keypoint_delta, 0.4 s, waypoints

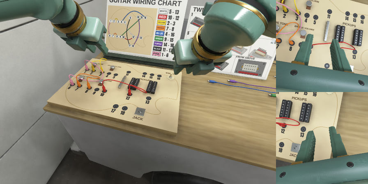R 132 221 331, -6 82 57, 99 -1 11, 27. L -124 192 402, 18 79 59, 96 0 -29, 33. Base. Head 0 43. Camera 407, 0 68 73, 100 0 0

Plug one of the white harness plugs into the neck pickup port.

R500501500500499500500499500 L501500501499501498499501497 B476408544 E497499
